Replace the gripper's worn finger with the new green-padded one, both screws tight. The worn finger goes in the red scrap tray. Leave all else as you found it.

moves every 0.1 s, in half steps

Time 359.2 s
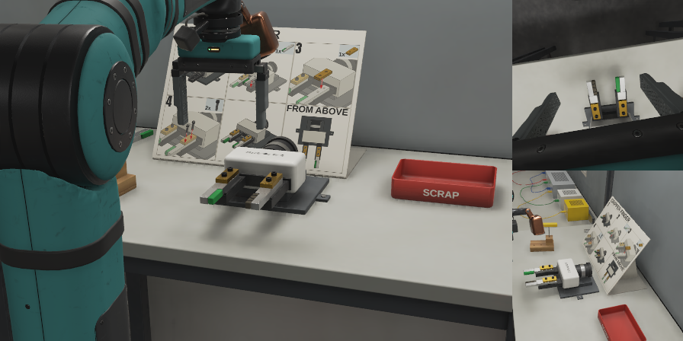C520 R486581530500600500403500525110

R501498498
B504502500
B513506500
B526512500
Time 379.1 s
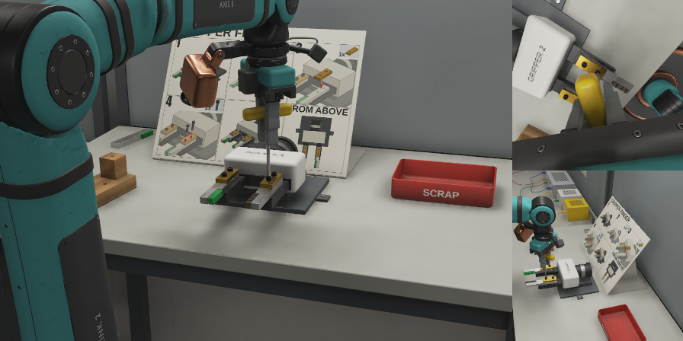C520 R504597559500600500543500410017

hold
hold
R500498500500546500500
R500498500500592500500
R500498500500632500500
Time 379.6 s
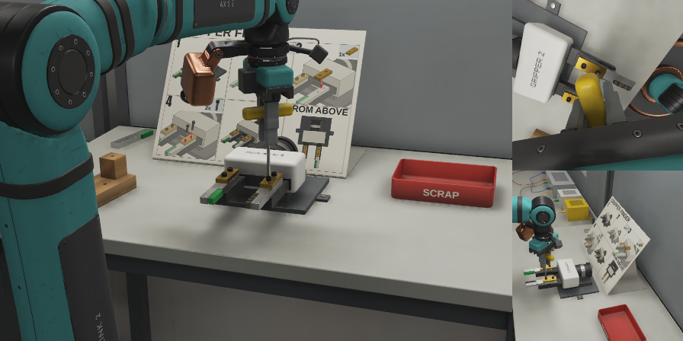C520 R504597559500600500527500404017

R499498497500646500500
R499498497500650500500
R499498497500652500500
R501496498500654500500
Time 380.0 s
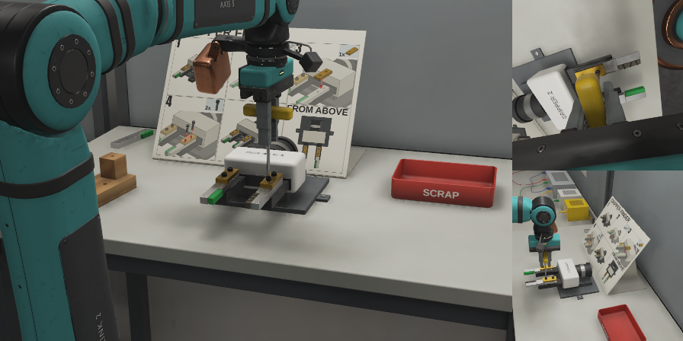C520 R504597559500600500450499413017

R501496498501654498500
R499496497501654498500
R499498497501654498500
R499498497501654498500
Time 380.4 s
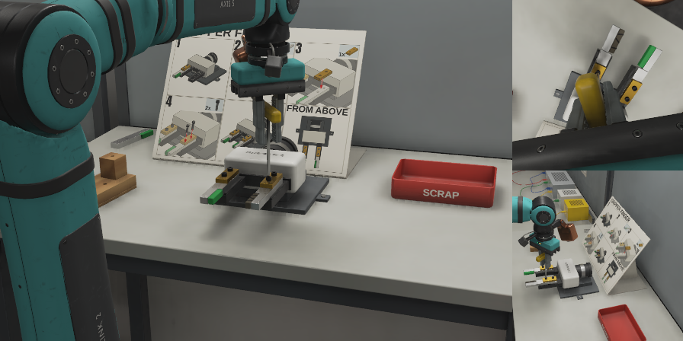C520 R504597559500600500405500468017

R499498497500654500500
R499498497500654500500
R499498497500652500500
R499498497500652500500
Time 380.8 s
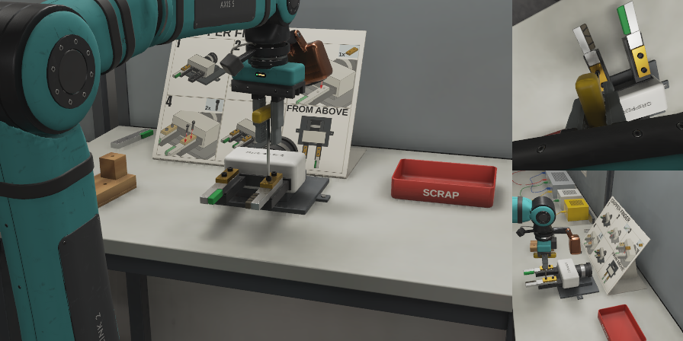C520 R504597559499600500412500548017

R499498497500654500500
R499498497498654499500
R499498497498654499500
R499498497498654499500
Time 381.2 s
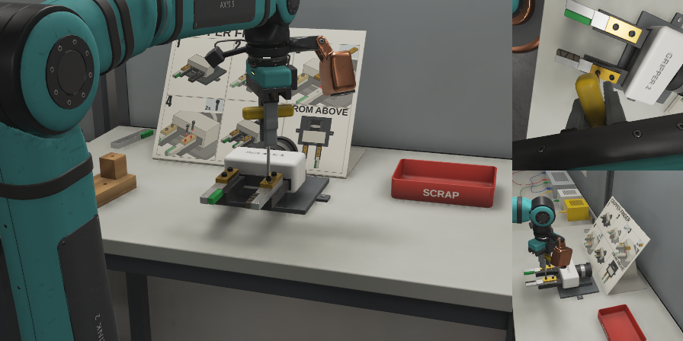C520 R504597559500600500485500599017

R498498499500654500500
R498496499500654500500
R498498499500654500500
R498498499500654500500
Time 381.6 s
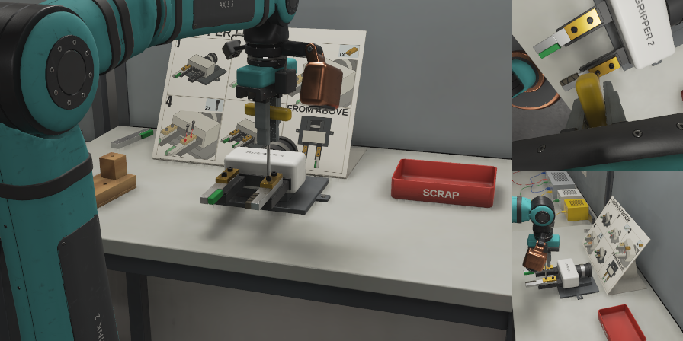C520 R504597559500600501563499578017

R498498499500654500500
R498498499499652502500
R499498497499646502500
R499504497499608502500
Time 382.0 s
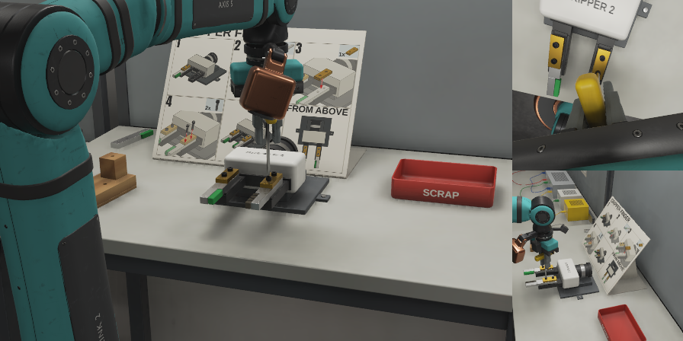C520 R503597559500600500600500508017

R499510497
R499510497
hold
hold
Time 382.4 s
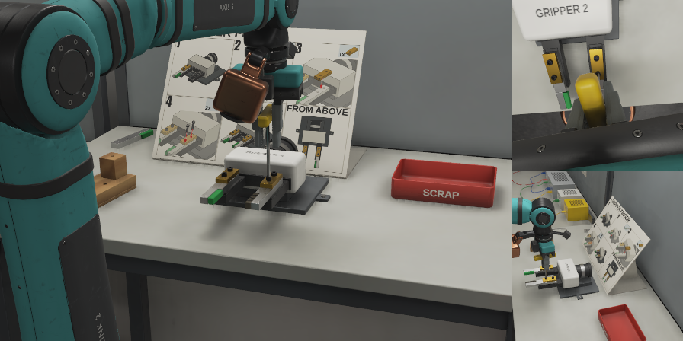C520 R503598559500600500598500480017

hold
hold
R498500499500454500500
R499500497500410500500
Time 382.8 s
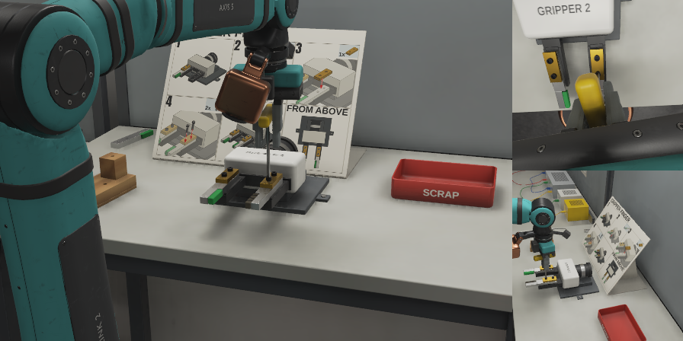C520 R503598559500600500599500490017

R499500497500370500500
R499500497500354500500
R499500497500348500500
R499500497500346500500
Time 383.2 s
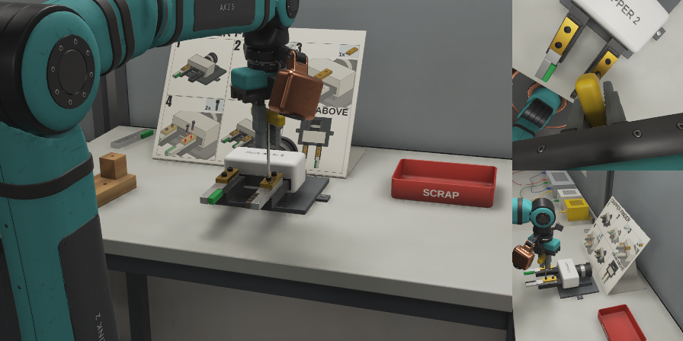C520 R504598559500600500579500561017

R499500497500346500500
R499500497500344500500
R499500497502344501500
R499500497502344501500
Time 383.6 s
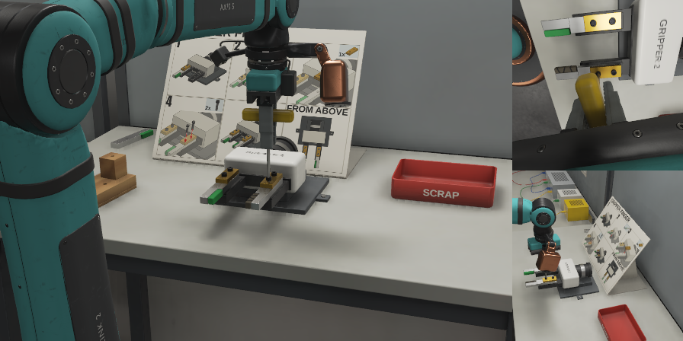C520 R504598559500600499519501598017

R499500497502346501500
R499500497502346501500
R498500499500346500500
R498500499500344500500
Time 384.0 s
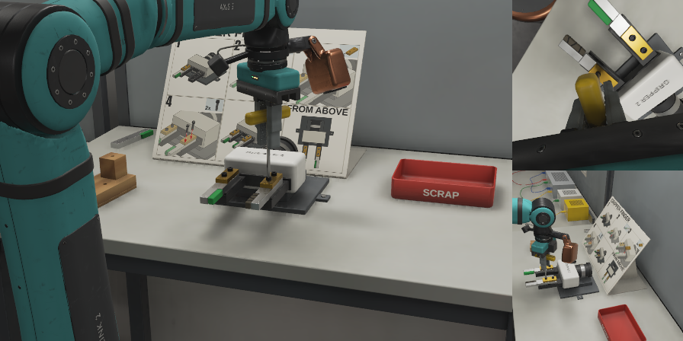C520 R504598559500600500433500574017

R498500499500344500500
R501500498501344503500
R501500498501346503500
R501500498501346503500
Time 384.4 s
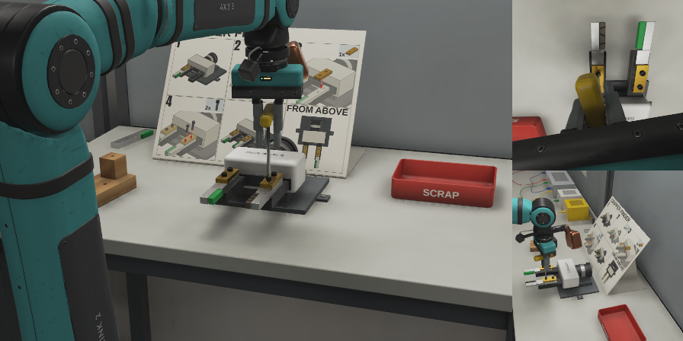C520 R504598559500600500400500501017

R498500499500346500500
R498500499500344500500
R498500499500344500500
R498500499499344502500
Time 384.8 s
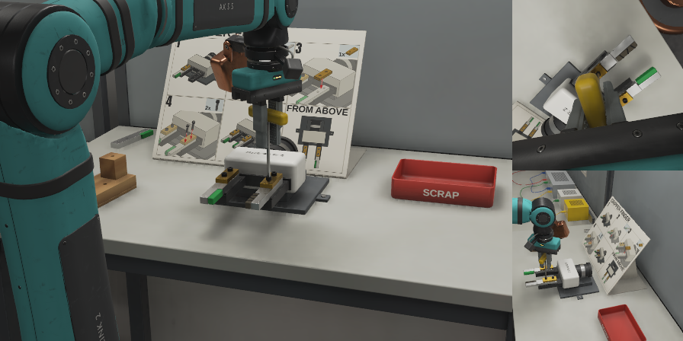C520 R504598559501600500431500427017

R498500499499346502500
R498500499499346502500
R499500497500346500500
R499498497500352500500
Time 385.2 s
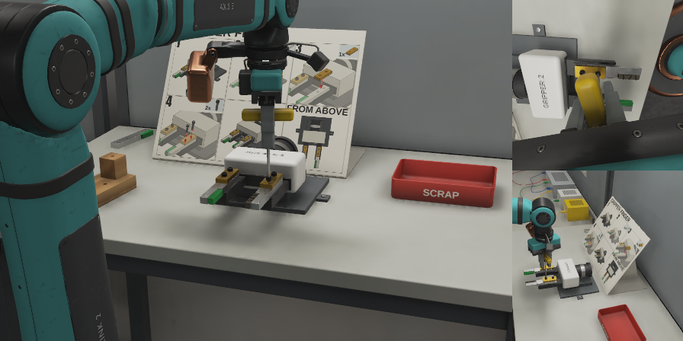C520 R504598559500600500506500400017

R499492497500390500500
R499486497
hold
hold
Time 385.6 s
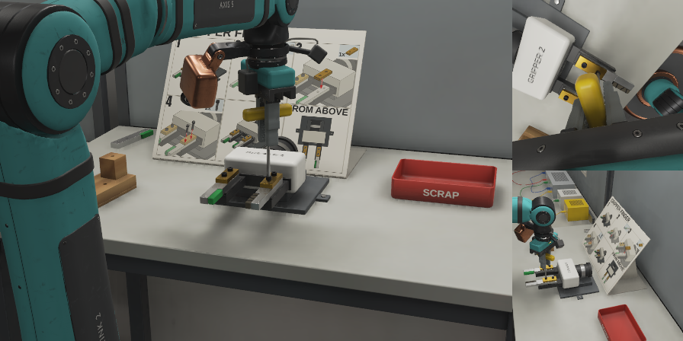C520 R504597559500600500542500409017

hold
hold
hold
R500496500500546500500
R500496500500592500500
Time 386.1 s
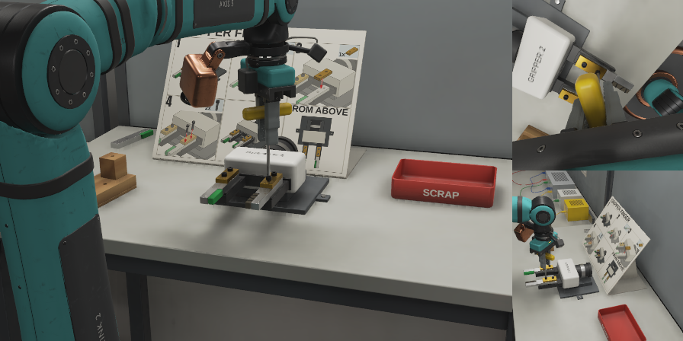C520 R504597559500600500540500408017

R500496500500630500500
R501498498500644500500
R499498497502650501500
R499498497503652499500
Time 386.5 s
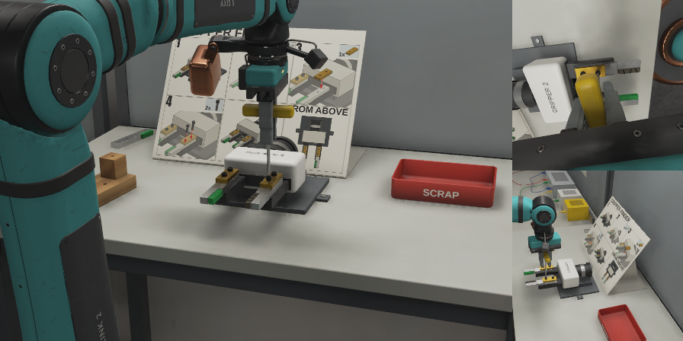C520 R504597559500600499469499405017

R499498497501654498500
R499498497501654498500
R501498498500654500500
R499496497500654500500
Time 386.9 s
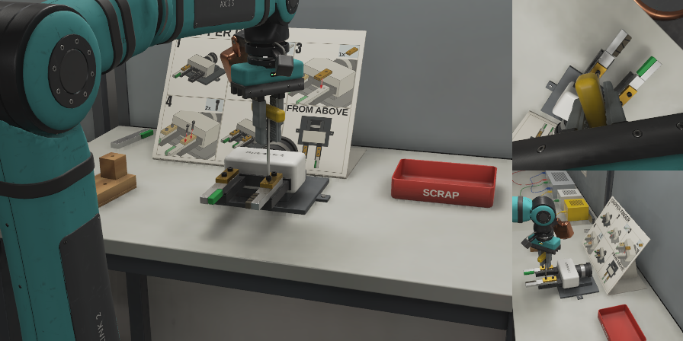C520 R504597559500600500409500458017

R499496497500654500500
R499496497501654498500
R499498497501652498500
R499498497501652498500
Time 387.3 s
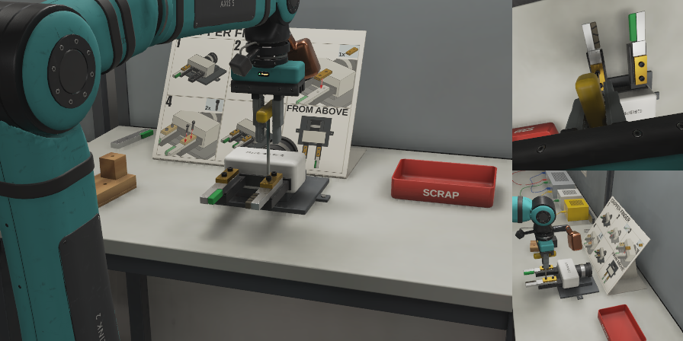C520 R504597559500600500408500538017

R499498497500654500500
R499498497500654500500
R499498497500654500500
R499498497500654500500
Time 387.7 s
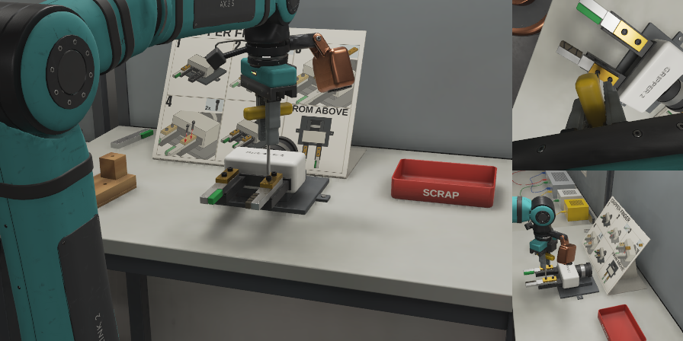C520 R504597559500600501465499594017

R499498497498654499500
R498498499498654499500
R498498499498654499500
R498498499500654500500
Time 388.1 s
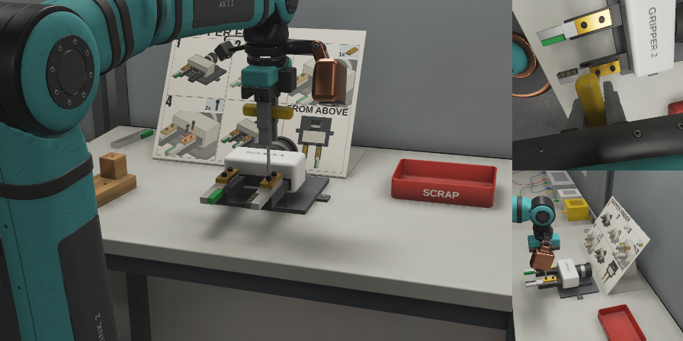C520 R504597559500600500545500589017

R498498499500654500500
R498498499500652500500
R498498499499652502500
R498498499499646502500
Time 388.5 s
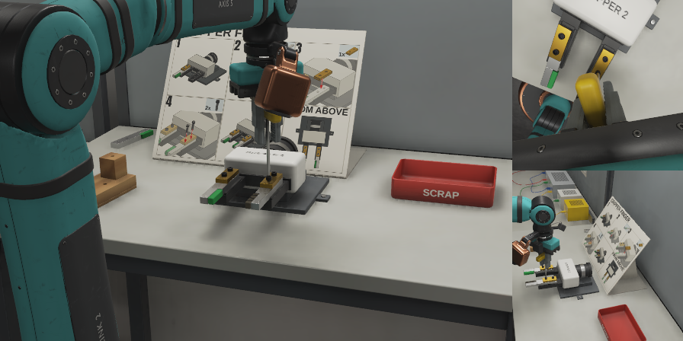C520 R503597559501600500593499537017

R499504497502608501500
R499510497500564500500
R499510497
hold
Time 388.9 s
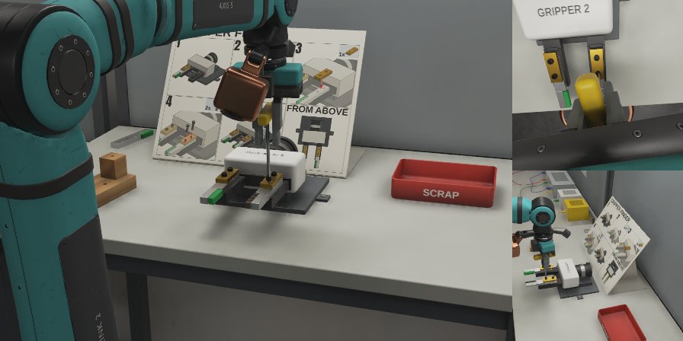C520 R503598559500600500598500481017

hold
hold
hold
R499500497502454501500
R499500497502408501500
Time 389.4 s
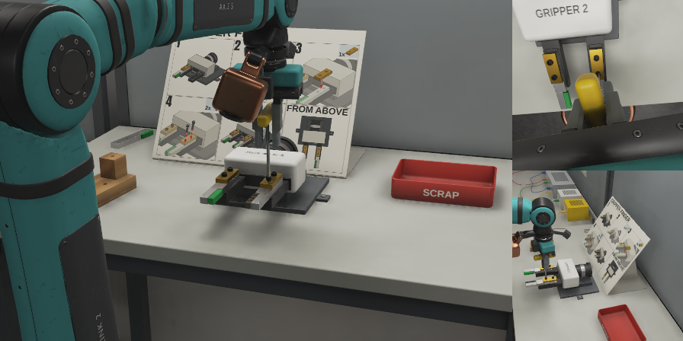C520 R503598559500600500599500483017

R499500497500370500500
R499500497500354500500
R501500498500348500500
R501500498500346500500
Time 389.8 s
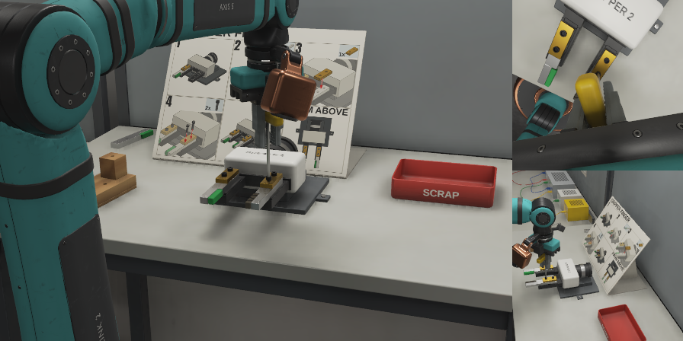C520 R504598559500600500585500552017

R501500498500346500500
R499500497501346498500
R499500497503344499500
R499500497503344499500
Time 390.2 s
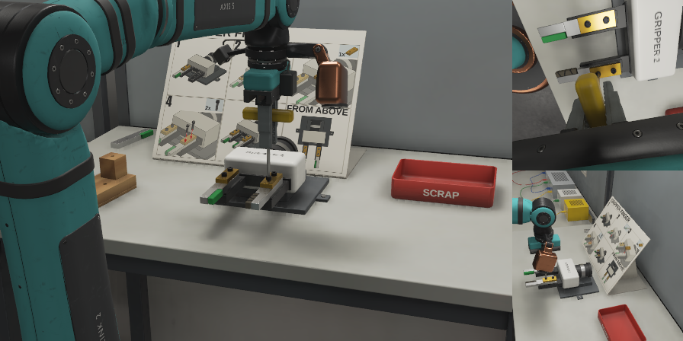C520 R504598559500600500519500598017

R501500498502344501500
R500500500500346500500
R500500500500346500500
R498500499502346501500
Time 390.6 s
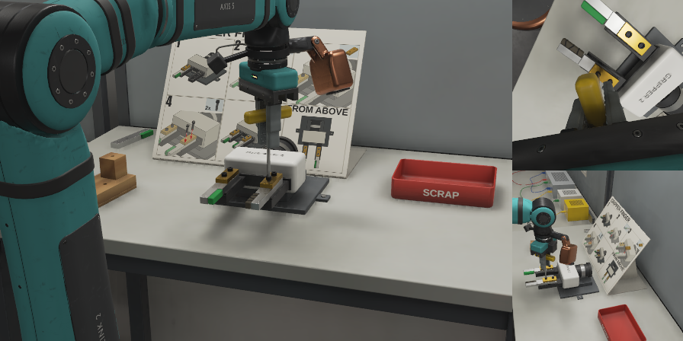C520 R504598559500600499441501581017

R498500499502346501500
R499500497502346501500
R498500499502344501500
R500500500501344503500
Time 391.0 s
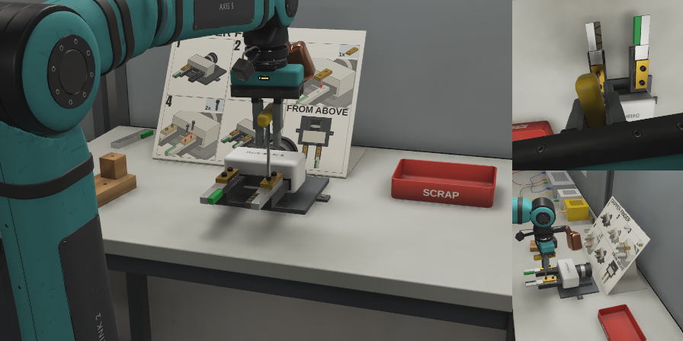C520 R504598559501600500401501512017

R500500500499344502500
R500500500499346502500
R498500499500346500500
R498500499502346501500
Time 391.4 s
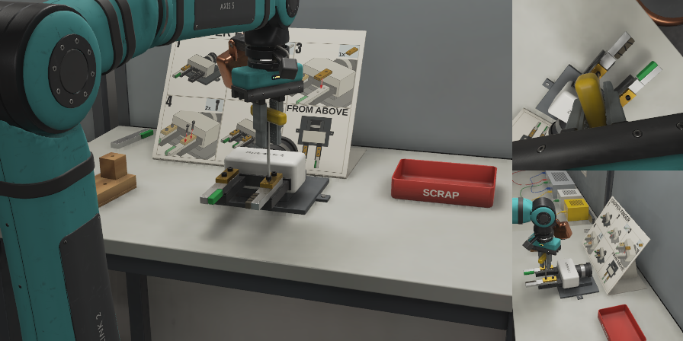C520 R504598559500600500424500435017

R498500499502346501500
R498500499500344500500
R498500499500344500500
R498498499500352500500
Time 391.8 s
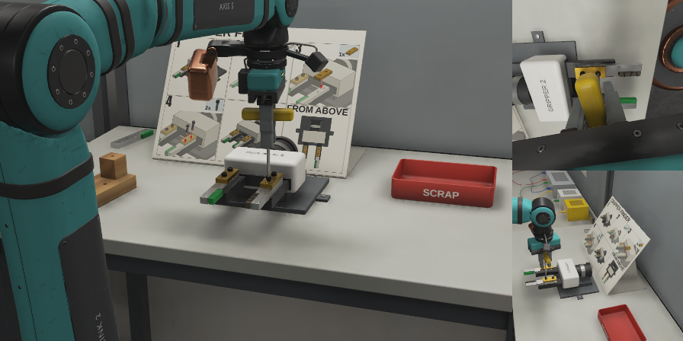C520 R504598559500600500496500400017

R499492497500392500500
R499486497500436500500
hold
R499486497500490500500
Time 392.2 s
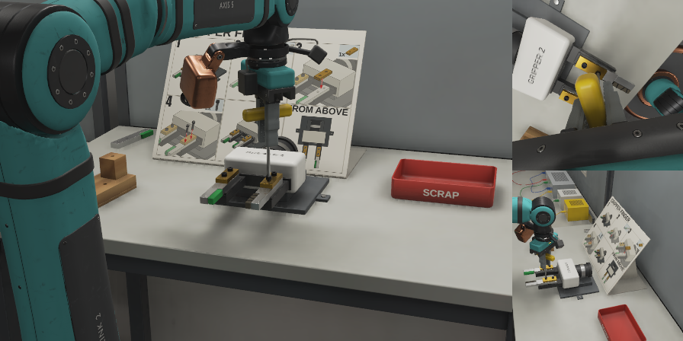C520 R504597559500600500542500409017

hold
R500496500
hold
hold
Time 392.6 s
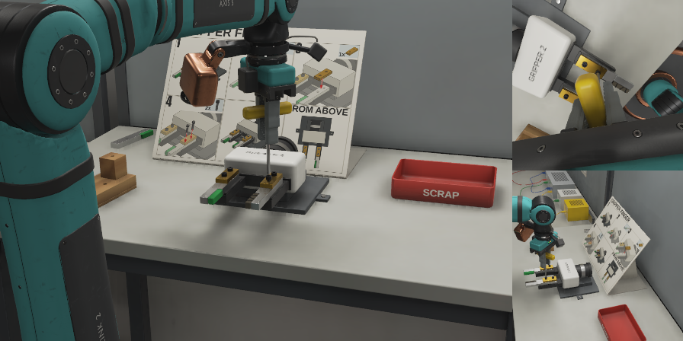C520 R504596559500600500543500410017

R499498497500546500500
R499498497500592500500
R499498497500632500500
R501498498500646500500
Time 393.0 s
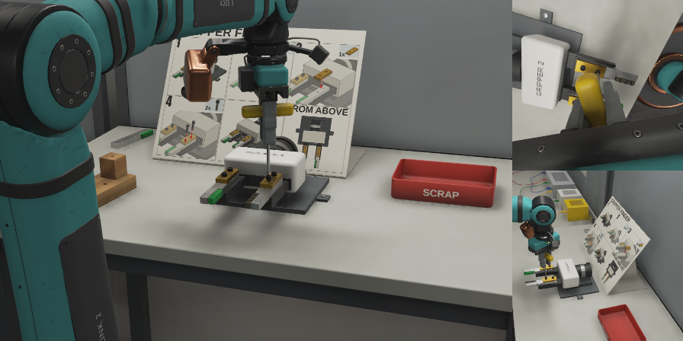C520 R504596559500600500509500400017

R501496498502650501500
R501496498503652499500
R499496497501654498500
R499498497500654500500
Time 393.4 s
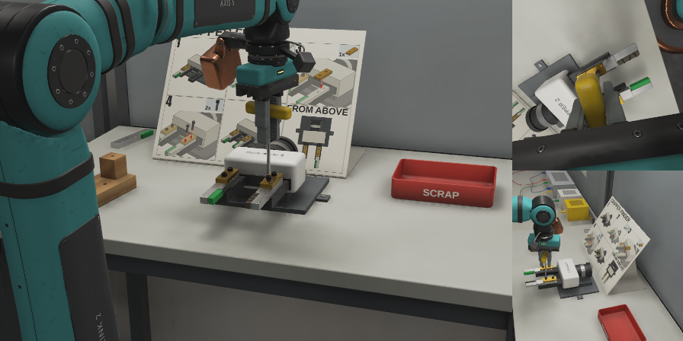C520 R504596559500600500434500425017

R499498497500654500500
R499498497500654500500
R499498497501654498500
R499498497501654498500
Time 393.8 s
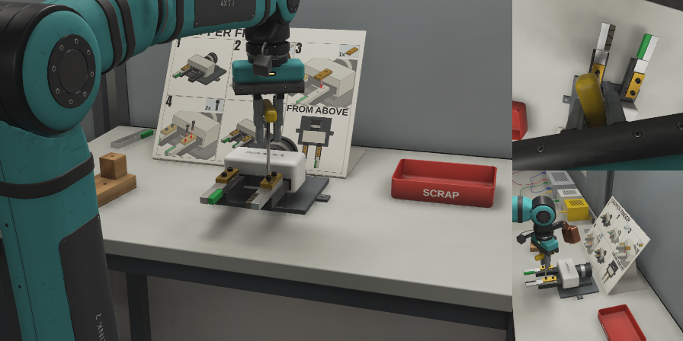C520 R504596559499600500400499498017

R499498497501654498500
R499498497500652500500
R499498497500652500500
R499498497500654500500
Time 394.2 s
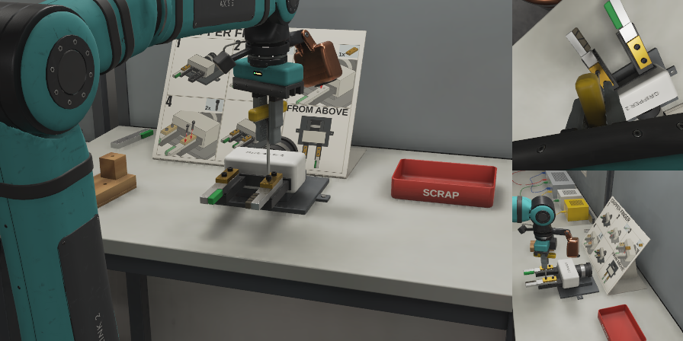C520 R504596559500600500431500572017

R499498497500654500500
R499498497500654500500
R498498499498654499500
R498498499498654499500
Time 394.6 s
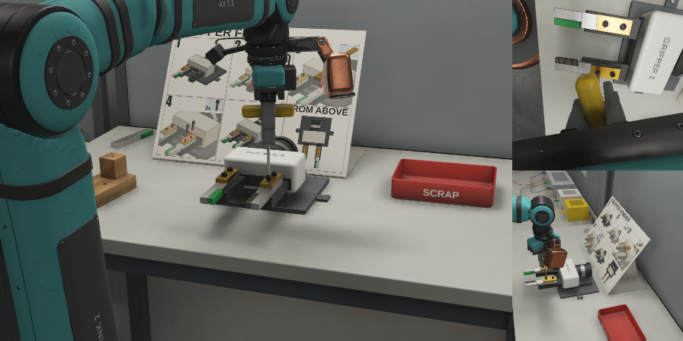C520 R504596559500600501496499600017

R498498499497654501500
R498496499500654500500
R498496499500654500500
R498496499500652500500
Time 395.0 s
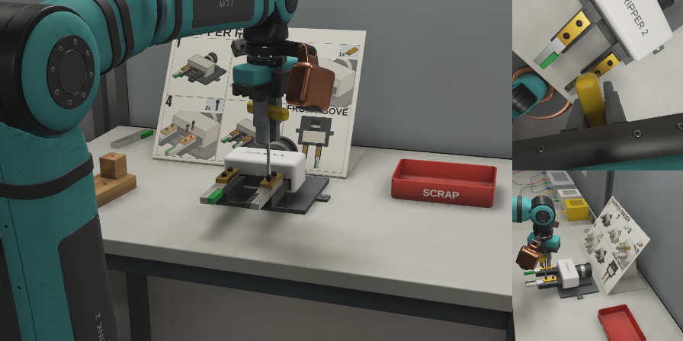C520 R503596559500600500577500563017

R498498499500652500500
R499500497500646500500
R501506498500608500500
R501510498501564503500
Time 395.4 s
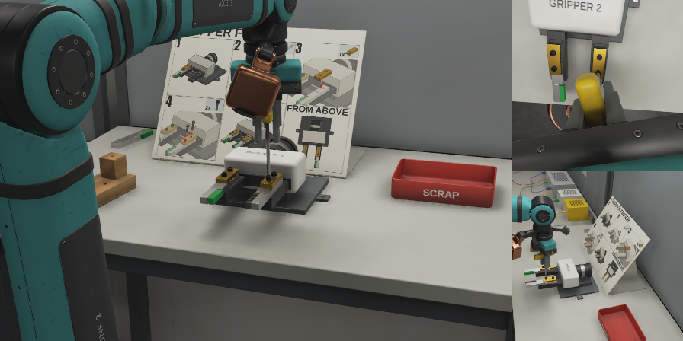C520 R503597559501600500600499499017

R501510498
hold
R499502497500502500500
hold
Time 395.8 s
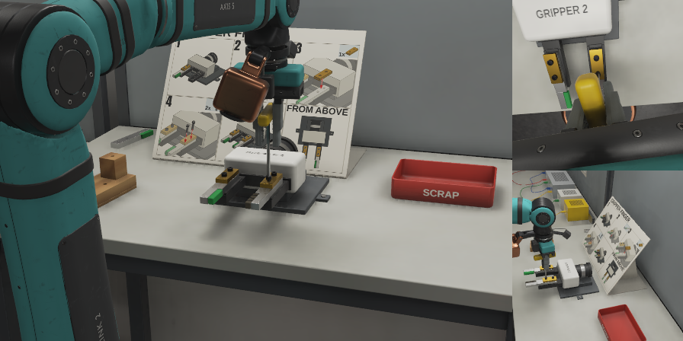C520 R504598559500600500598501480017

hold
R499500497500454500500
R499500497500408500500
R499500497500370500500
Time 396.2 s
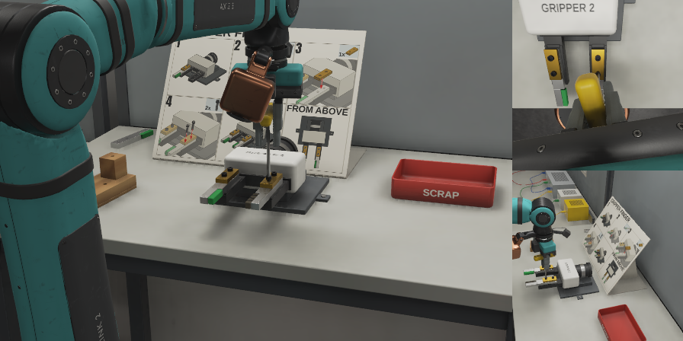C520 R504598559500600500600500497017

R499500497501354498500
R499500497501348498500
R499500497501346498500
R499500497501344498500
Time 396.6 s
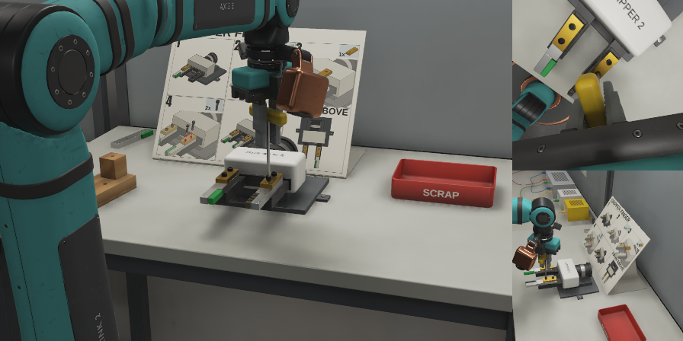C520 R504598559500600500573500569017

R501500498500344500500
R501500498500344500500
R501500498500346500500
R501500498502346501500
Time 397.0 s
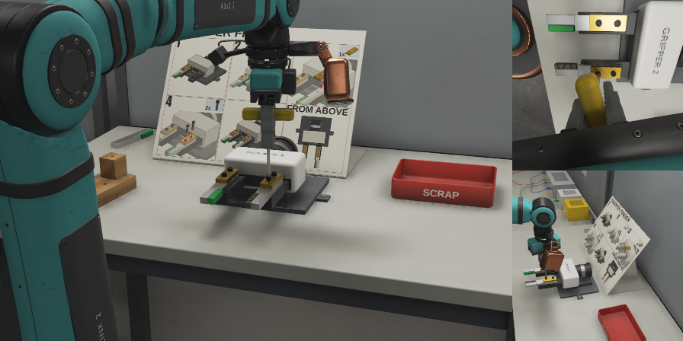C520 R504598559500600499499501600017

R499500497503346499500
R501500498502344501500
R498500499502344501500
R500500500500344500500
